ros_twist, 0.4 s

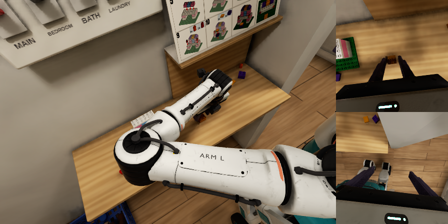R 299 -197 282, 0 0 -100, 0 -100 0, 128. L 425 246 33, 26 2 -97, 10 -100 0, 45. Base. Camera 81 463 652, 56 -13 -82, -39 -91 -13

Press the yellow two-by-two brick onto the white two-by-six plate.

right_twist: {linear: {x: 0.000, y: 0.000, z: 0.000}, angular: {x: 0.00, y: 0.00, z: 0.00}}
right_gripper: {position: 0.128}
left_twist: {linear: {x: 0.004, y: 0.000, z: -0.026}, angular: {x: 0.00, y: 0.00, z: 0.00}}
left_gripper: {position: 0.045}
cmd_vel: {linear: {x: 0.000, y: 0.000}, angular: {z: 0.000}}
